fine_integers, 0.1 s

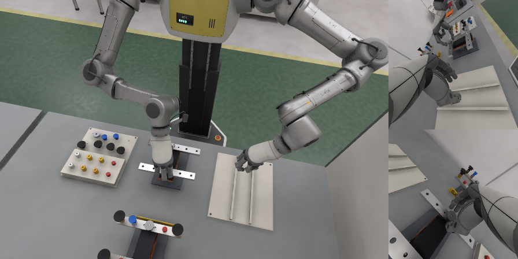R 604 3 106, 0 -2 -100, 96 29 -1, 36, tips 14 24 134, 25 77 136, 7 78 135, -11 45 69. L 540 294 135, 0 0 -100, -37 93 0, 40, tips 14 -23 134, 26 -79 135, 7 -79 135, -11 -43 71. Base. Camera 968 137 860, -59 -8 -80, -20 98 5
60420,287,10569,18606,25211,-241,3647,1430,2449,13392,2547,7681,13560,701,7751,13481,-1106,4490,6880,54034,29445,13456,-5978,30811,-13,3959,1404,-2296,13398,2602,-7873,13544,712,-7877,13513,-1100,-4321,7128,0,0,0

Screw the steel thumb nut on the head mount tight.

60472,273,10672,12252,28968,-77,3655,1477,2442,13397,2547,7668,13574,707,7692,13487,-1107,4335,7101,54045,29534,13394,-5985,30815,-10,3955,1422,-2304,13400,2602,-7878,13542,712,-7882,13510,-1099,-4320,7138,1,4,0
